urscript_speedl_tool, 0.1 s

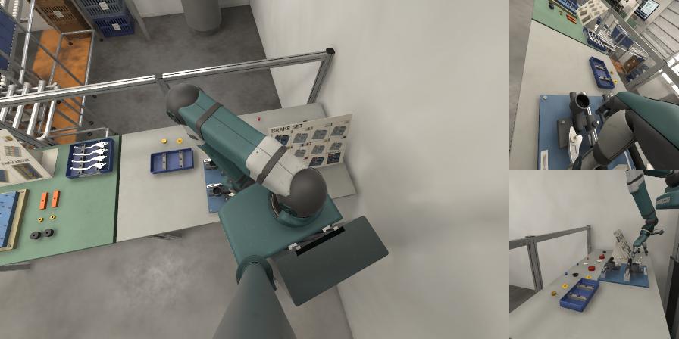R -108 925 267, 9 99 -7, -79 11 60, 68, tips 17 -10 123, 16 102 125, 6 43 74. Base. Head -25 68. Camera 1069, 0 93 37, 100 0 0

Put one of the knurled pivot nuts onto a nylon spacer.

speedl(in_tool([0.000, 0.000, 0.000, 0.00, 0.00, 0.00]), a=5)
rq_move(65)
set_thumb([0.000, 0.000, 0.000])
set_index([0.000, 0.000, 0.000])
set_middle([0.000, 0.000, 0.000])
set_base([0.000, 0.000, 0.00])
set_head([0.00, 0.00])
